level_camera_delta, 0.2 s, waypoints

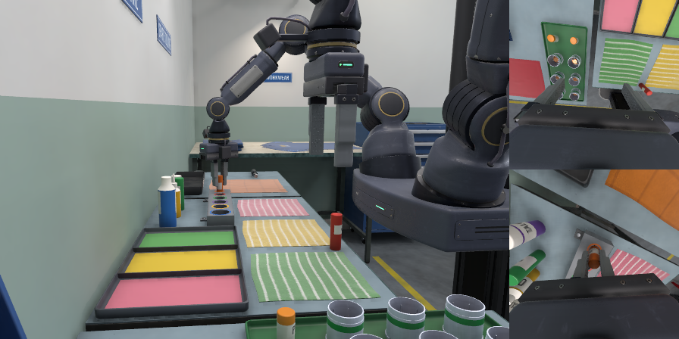R -108 226 1144, 0 100 0, 81 0 59, 19. L 99 57 504, 0 100 0, -11 0 99, 110. Base. Camera 291, 0 16 99, 100 0 0

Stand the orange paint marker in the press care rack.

R500503498500500500515 L500500500 B500500500
